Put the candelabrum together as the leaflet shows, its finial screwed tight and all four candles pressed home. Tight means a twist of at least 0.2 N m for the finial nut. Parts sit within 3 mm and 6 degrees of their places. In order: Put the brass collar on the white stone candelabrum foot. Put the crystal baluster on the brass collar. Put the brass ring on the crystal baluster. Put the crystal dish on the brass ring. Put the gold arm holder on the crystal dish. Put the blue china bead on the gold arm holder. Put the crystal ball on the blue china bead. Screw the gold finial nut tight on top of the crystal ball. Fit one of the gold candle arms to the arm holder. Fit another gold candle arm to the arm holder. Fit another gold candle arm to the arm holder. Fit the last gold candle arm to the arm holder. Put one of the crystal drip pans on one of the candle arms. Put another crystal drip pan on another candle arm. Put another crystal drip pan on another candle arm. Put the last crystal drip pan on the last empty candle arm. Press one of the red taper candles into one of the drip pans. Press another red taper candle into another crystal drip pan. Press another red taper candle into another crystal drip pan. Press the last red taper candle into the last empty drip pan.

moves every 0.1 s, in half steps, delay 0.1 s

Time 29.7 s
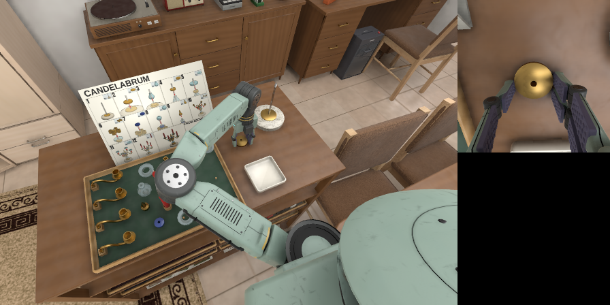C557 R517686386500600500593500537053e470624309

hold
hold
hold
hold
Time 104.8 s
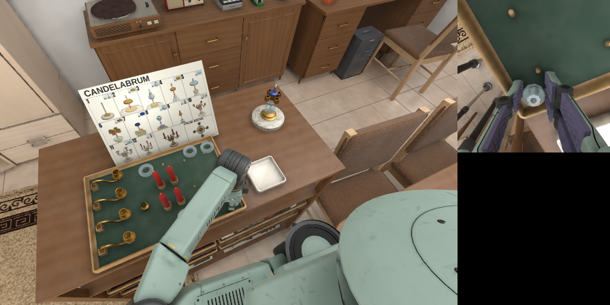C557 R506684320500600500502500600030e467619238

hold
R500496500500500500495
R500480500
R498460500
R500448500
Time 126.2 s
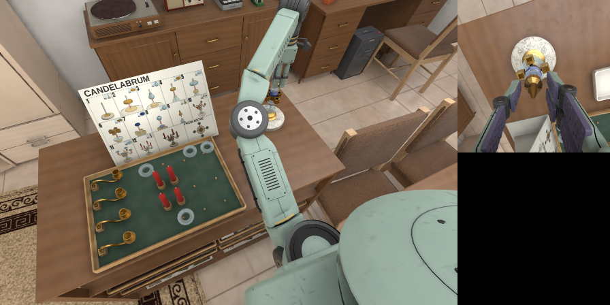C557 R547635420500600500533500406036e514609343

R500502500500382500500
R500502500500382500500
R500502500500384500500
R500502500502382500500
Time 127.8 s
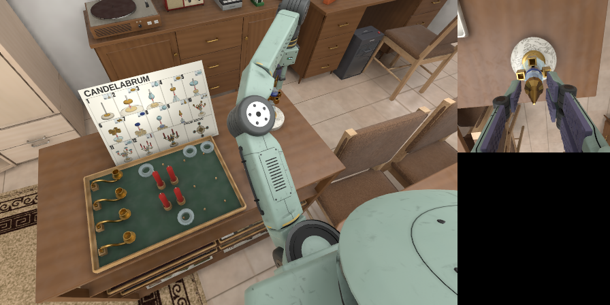C557 R548637420500600500450500587036e515601339

R500500500500454500500
hold
hold
R500500500500500500487
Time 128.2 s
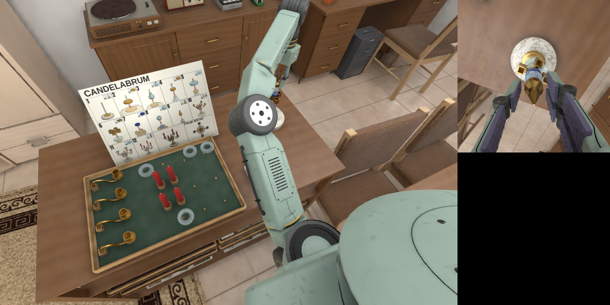C557 R548637420500600500426500568036e516600339

hold
hold
hold
hold
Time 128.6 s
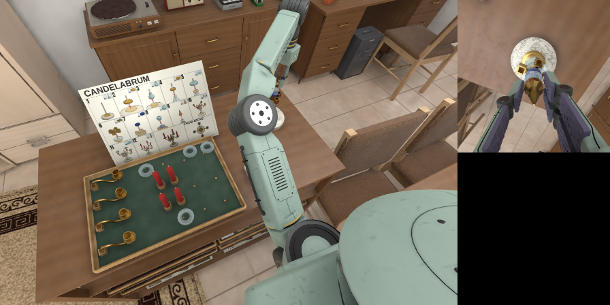C557 R548637420500600500426500567026e516600339

R500500500500500500495
hold
hold
R500500500500526500500
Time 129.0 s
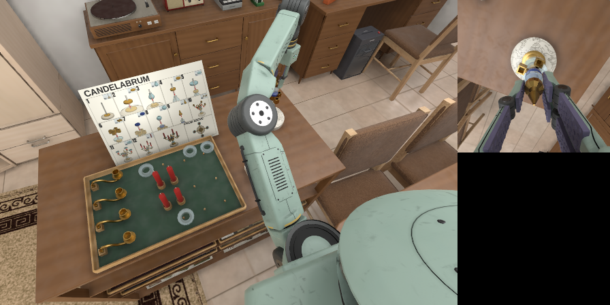C557 R548637420500600500426500567025e516600339

R500500500500570500500
R500500500500602500500
R500500500500614500500
R500500500500620500500
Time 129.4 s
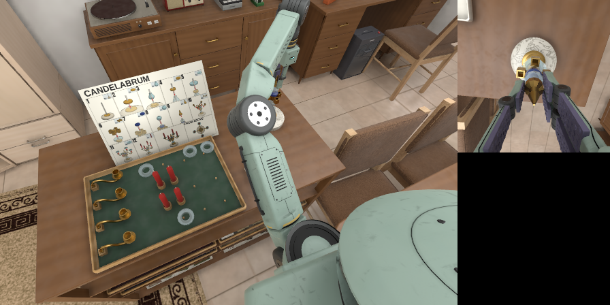C557 R548637420499600500469500595025e515602340

R500500500500618500500
R500500500500618500500
R500500500500616500500
R500500500498618500500
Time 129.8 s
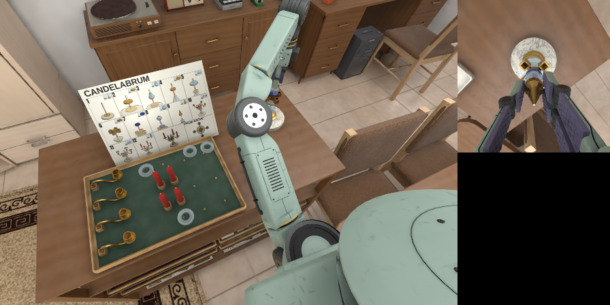C557 R548637420500600501550500586025e514605341

R500500498498616500500
R500500498500618500500
R500500498500618500500
R500500498500616500500
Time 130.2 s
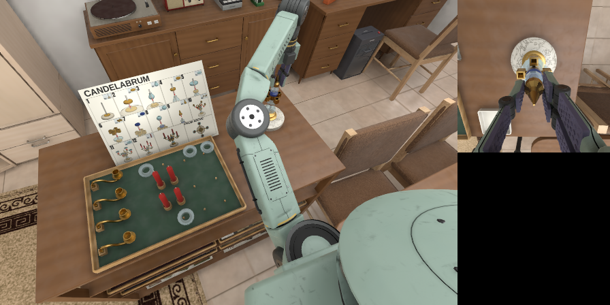C557 R548637420500600501598500520025e513607342

R500500498498616500500
R500500498498620500500
R498500498500618502500
R498500498500616500500
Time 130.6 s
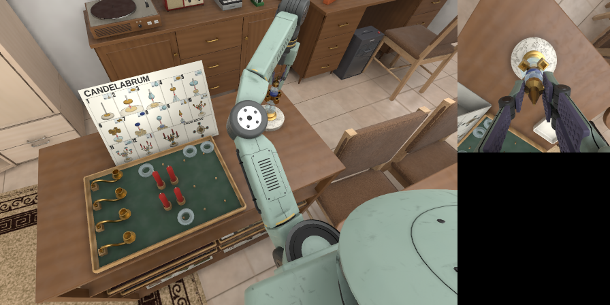C557 R548637420500600500581500442025e513609343

R498500498500618500500
R498500498500618502500
R498500498500618502500
R498500500498614502500
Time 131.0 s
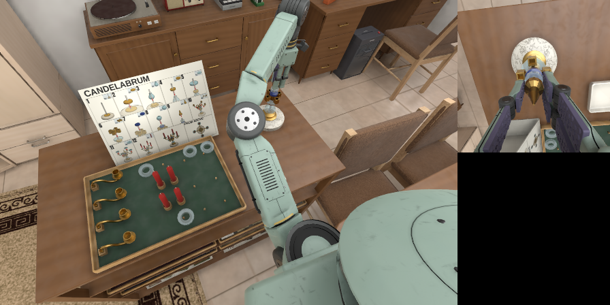C557 R548638420500600501510501401025e513611344

R498500500498616502500
R498500500500618500500
R498500500500618500500
R498500500500620500500
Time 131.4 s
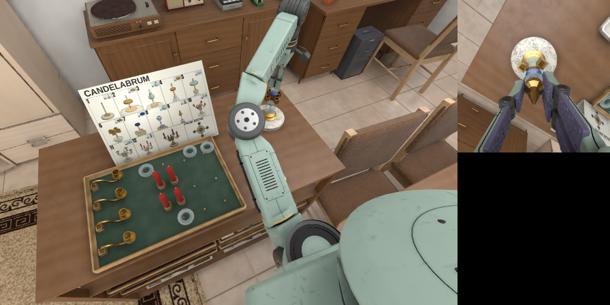C557 R548638420500600500434500425025e513613344

R498500500500618502500
R498500500500616502500
R498500500500616500500
R498500500500590500500
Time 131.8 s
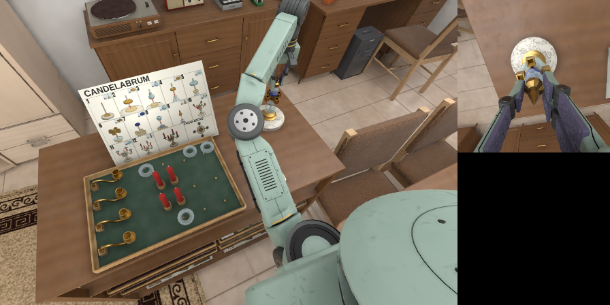C557 R548638420500600500400500499025e513614345

R498500500500548500500
hold
hold
R498500500500500500500
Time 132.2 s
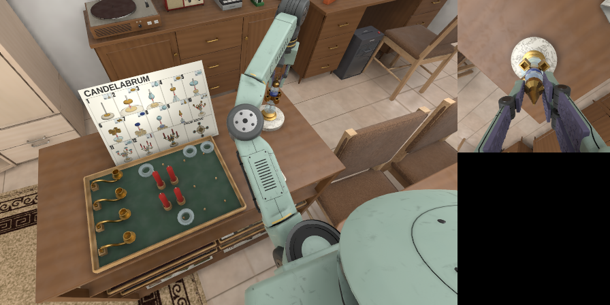C557 R548638420500600500405500530025e513614345

hold
hold
R498500500500498500515
R498500500500498500510
